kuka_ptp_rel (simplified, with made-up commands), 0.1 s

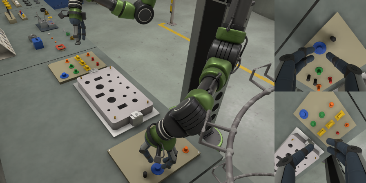R joints 20 11 110 39 -103 123, 521 -308 176, 0 0 -100, -61 -79 0, 30, tips 0 -24 145, 12 23 147, -12 23 147. L joints 26 16 80 39 -86 105, 565 381 48, 0 0 -100, 65 -76 0, 27, tips 0 23 146, 12 -22 147, -12 -21 147. Torso joints 692. Base. Camera 849 680 668, -43 -64 -64, -83 56 0

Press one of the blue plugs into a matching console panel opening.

R: GRIP(30.3)
L: PTP_REL {A1 -0.03, A2 0.00, A3 -0.87, A4 0.06, A5 0.71, A6 -0.53}
